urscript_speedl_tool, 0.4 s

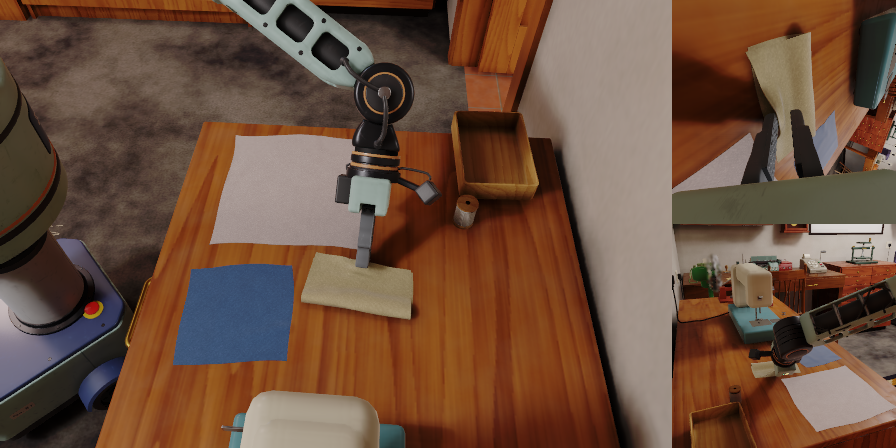R 29 623 399, -12 73 -67, -12 -68 -72, 15. Camera 633, -1 79 61, 100 1 0

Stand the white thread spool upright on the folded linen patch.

speedl(in_tool([0.001, 0.008, -0.060, 0.69, 0.01, 0.00]), a=5)
rq_move(164)
